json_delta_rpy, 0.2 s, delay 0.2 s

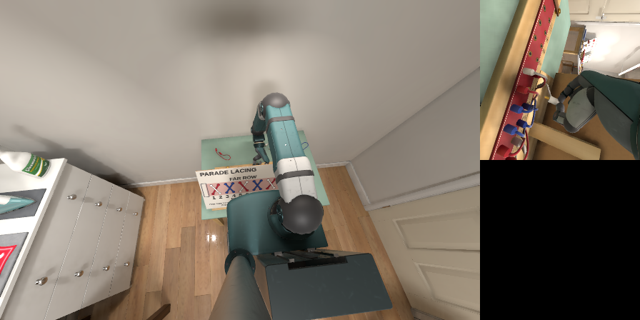R 368 31 90, -56 53 -64, -68 -73 0, 0, tips 15 39 106, 19 52 108, 7 45 63. Base. Head -6 63. Camera 2 167 965, 45 -4 -89, -10 -100 0

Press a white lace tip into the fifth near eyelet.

{"arm": {"position": {"x": -0.8, "y": -1.6, "z": -0.1}, "rotation": {"roll": 1.1, "pitch": 1.1, "yaw": 0.2}}}
